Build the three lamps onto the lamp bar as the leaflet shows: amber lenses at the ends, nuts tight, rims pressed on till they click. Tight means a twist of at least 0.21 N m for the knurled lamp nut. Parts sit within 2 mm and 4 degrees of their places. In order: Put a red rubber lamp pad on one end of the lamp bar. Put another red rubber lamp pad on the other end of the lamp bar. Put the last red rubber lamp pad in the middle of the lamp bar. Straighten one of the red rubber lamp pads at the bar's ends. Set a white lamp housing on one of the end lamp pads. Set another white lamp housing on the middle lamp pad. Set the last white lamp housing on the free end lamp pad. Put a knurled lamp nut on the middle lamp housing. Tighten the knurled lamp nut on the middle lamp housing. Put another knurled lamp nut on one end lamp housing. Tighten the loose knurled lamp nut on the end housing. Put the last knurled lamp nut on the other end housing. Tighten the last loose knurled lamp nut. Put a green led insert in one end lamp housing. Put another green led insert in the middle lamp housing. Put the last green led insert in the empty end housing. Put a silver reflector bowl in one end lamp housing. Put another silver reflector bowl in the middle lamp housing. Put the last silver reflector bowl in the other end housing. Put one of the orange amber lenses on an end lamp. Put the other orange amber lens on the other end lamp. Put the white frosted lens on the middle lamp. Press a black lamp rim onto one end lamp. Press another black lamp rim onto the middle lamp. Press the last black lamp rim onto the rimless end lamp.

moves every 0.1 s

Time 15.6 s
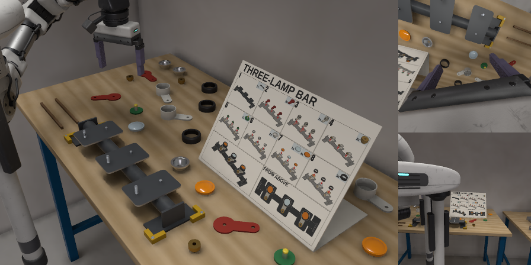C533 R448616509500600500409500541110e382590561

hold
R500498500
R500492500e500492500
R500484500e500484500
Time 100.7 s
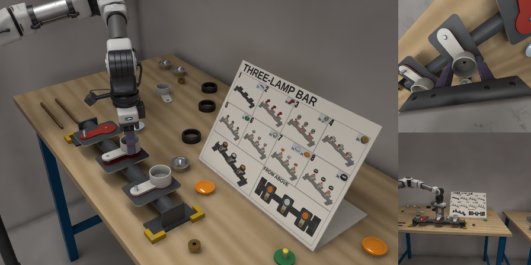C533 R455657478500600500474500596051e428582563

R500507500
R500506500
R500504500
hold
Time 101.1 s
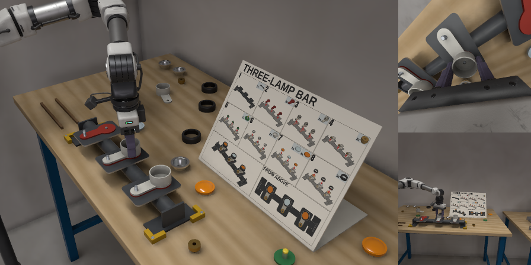C533 R455659478500600501474499596051e429583563

hold
R500501500500500500517
hold
hold
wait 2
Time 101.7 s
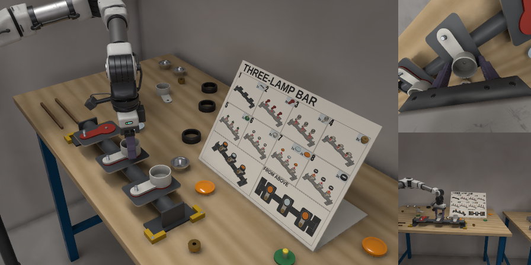C533 R455660478500600501474499596068e429583563

hold
R500500500
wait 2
R500491500
R500481501500500500504
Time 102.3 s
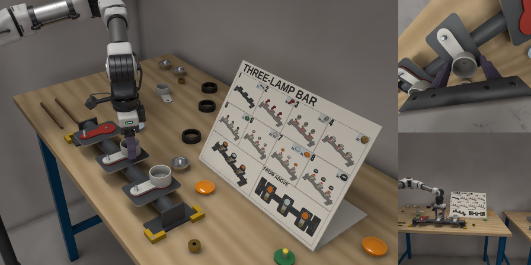C533 R455658478500600501474500596068e428583563

R500474504500498500500
R501473510500496500500
R503477520500493500500
R504483533500491500500
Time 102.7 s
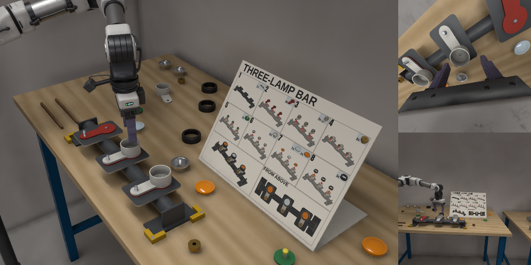C533 R456648483501600500468500595072e425577567

R505489543500489500500
R506494549500486500500
R506498551500484501500
R506500552500483501500
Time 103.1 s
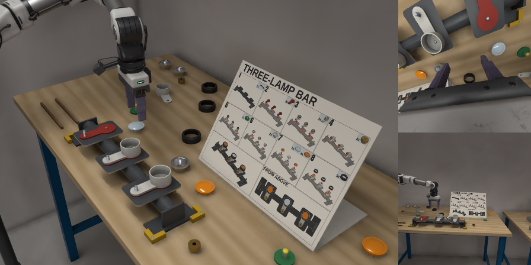C533 R458644504500600500449500586072e414575582

R506502552500483500500
R507503552500482500500
R507504551500481500500
R506505550501481500500
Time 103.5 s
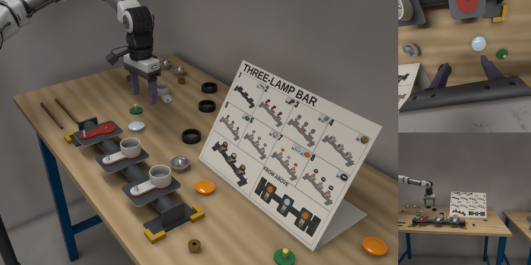C533 R460645526500600499428501569072e402575595

R506505549501481500500
R506505549500481500500
R506507550500482500500
R506508551500482500500
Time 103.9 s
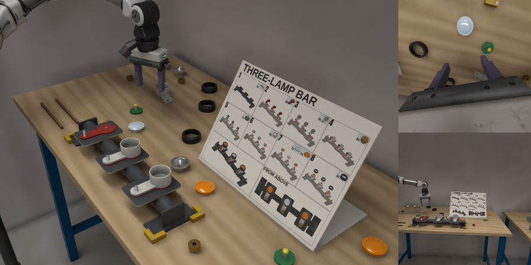C533 R462648548500600500411500546072e391576602

R507508551500482500500
R507508551501482500500
R506510551501483500500
R506512550500485500500
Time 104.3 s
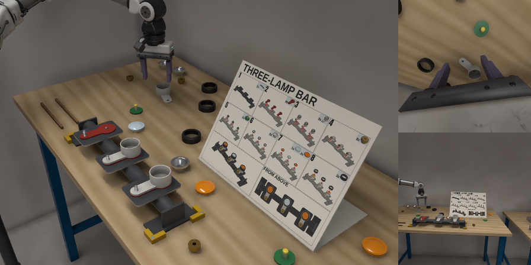C533 R465652571500600500402500521072e383578607

R506514547500487500500
R506516542500489500500
R504519534500491500500
R503519524501494500500
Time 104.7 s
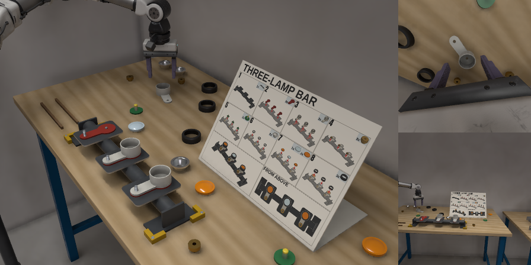C533 R467659589500600499400500504072e380583609

R502517513501496500500
R501514505500497499500
R500508502
hold
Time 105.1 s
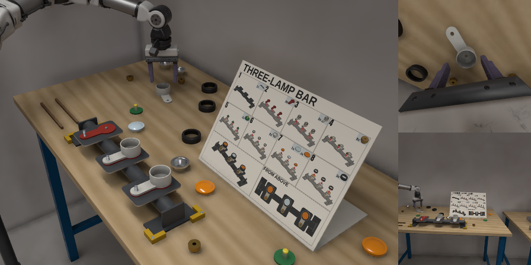C533 R467665593500600500400500499072e380586610

hold
hold
hold
R499506500
R498513500
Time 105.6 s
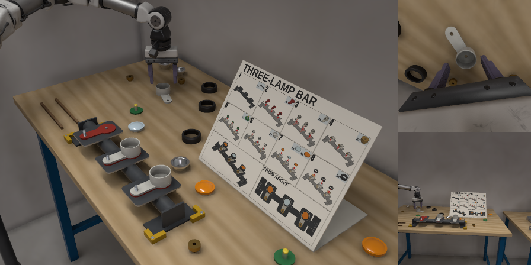C533 R467667593500600500400500499072e380587610

R498517500
R498517500
R499514500
R500510500
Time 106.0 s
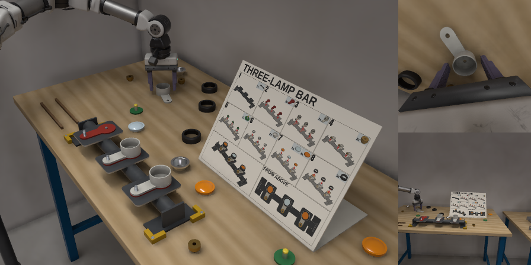C533 R466673593500600500400500499072e380590610

R500505500
R500502500
hold
R500500500501500500460
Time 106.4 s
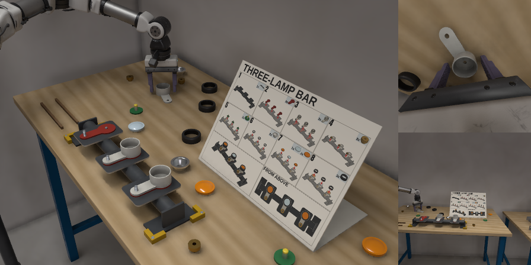C533 R466674593500600500400500499072e381591610

R500500500501500501460
R500500500500500500460
hold
R500500501500500500460
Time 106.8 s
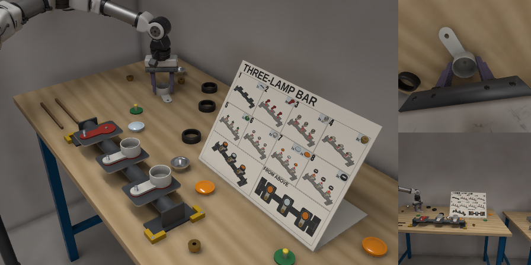C533 R466674593500600500400500499051e381591610

R500500500500500500490
R500500500500500500490
R500500500500500500490
hold
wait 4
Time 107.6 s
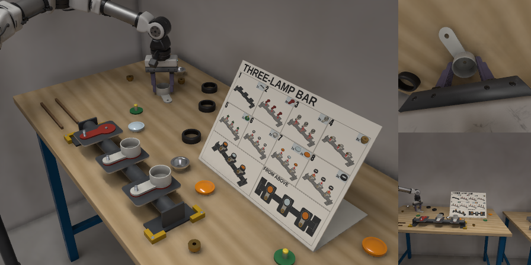C533 R466674593500600500400500499051e381591610

R500490500
R500480500
R500476500
R500479500
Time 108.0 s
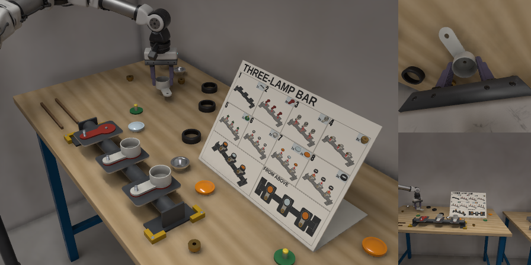C533 R466665593500600500400500499051e380586610

R500487500
hold
hold
R500500500
R499499499
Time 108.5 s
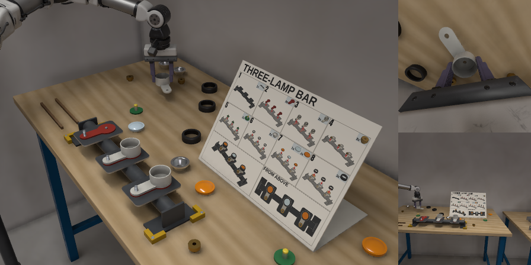C533 R466664593500600500400500499051e380586610

R496497492500502500500
R493493484500504500500
R490490475500507500500
R486487467500511500500
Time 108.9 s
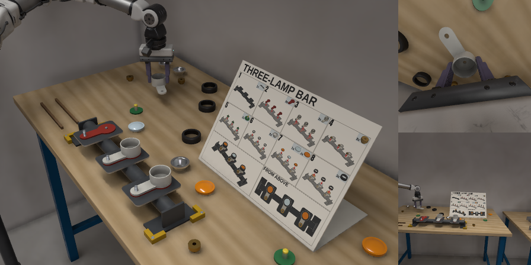C533 R463661584500600501400500508051e378583610

R484485461500514501500
R483484458499517501500
R483485458499518500500
R483486460500518500500
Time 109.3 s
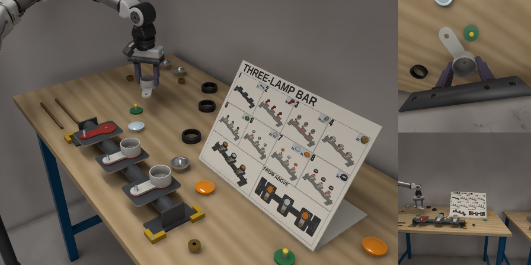C533 R456654566501600501405500532051e378578609

R484486462500519500500
R484487463499519501500
R485488464499518501500
R485489465500518500500
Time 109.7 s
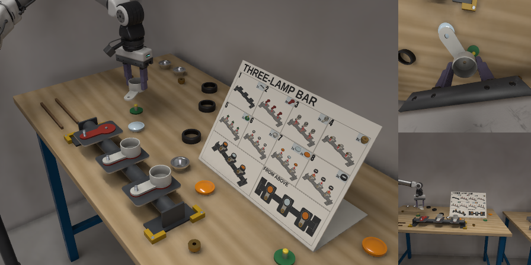C533 R449649550500600500418500558051e380575608

R485490464500518500500
R485490463500518500500
R484491462500519500500
R484492461500519500500
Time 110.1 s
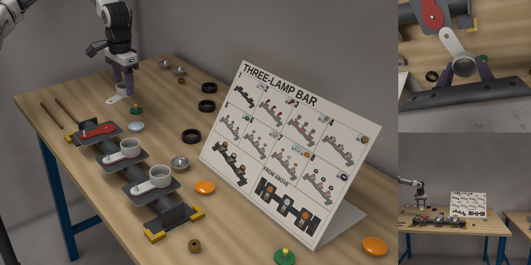C533 R443645534501600501438500578051e386573604

R483495459499518501500
R482498457499517501500
R482503459500516500500
R484507463500514500500
